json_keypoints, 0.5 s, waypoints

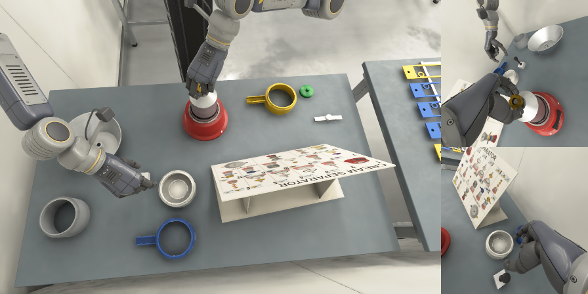R 463 -301 172, -13 24 -96, 90 44 -1, 34, tips 15 13 125, 15 81 126, 6 43 74, -10 40 66, -22 39 60. L 280 -78 216, 0 0 -100, -57 82 0, 31, tips 16 -24 124, 23 -69 125, 6 -70 125, -10 -41 65, -21 -39 58. Base. Camera 655 -171 791, -30 13 -94, 34 94 2
{"right": {"points": [478.0, -330.6, 287.6, 438.6, -313.3, 172.4, 487.1, -289.4, 172.1], "thumb": [15.0, 12.8, 124.6], "index": [15.2, 80.6, 125.8], "middle": [6.5, 43.3, 73.7], "ring": [-10.2, 40.4, 66.0], "little": [-21.6, 38.8, 59.7]}, "left": {"points": [280.3, -77.2, 336.2, 265.9, -56.7, 216.2, 294.8, -98.4, 216.3], "thumb": [15.7, -24.1, 124.1], "index": [23.5, -69.4, 125.2], "middle": [6.0, -70.3, 124.8], "ring": [-10.0, -40.6, 64.8], "little": [-21.3, -39.4, 58.3]}, "base": [0.0, 0.0, 0.000]}

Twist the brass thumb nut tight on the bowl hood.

{"right": {"points": [477.9, -330.0, 287.9, 438.8, -313.3, 172.5, 487.2, -289.3, 172.2], "thumb": [15.1, 12.4, 124.5], "index": [15.2, 80.8, 125.8], "middle": [6.5, 43.6, 73.5], "ring": [-10.2, 40.5, 66.5], "little": [-21.4, 38.7, 59.8]}, "left": {"points": [279.6, -76.5, 335.3, 280.3, -59.6, 215.3, 279.1, -93.0, 215.3], "thumb": [16.3, -44.7, 119.0], "index": [22.4, -60.1, 123.1], "middle": [5.8, -60.1, 121.8], "ring": [-9.9, -40.6, 58.9], "little": [-20.9, -39.9, 53.5]}, "base": [-0.1, 0.2, 0.000]}
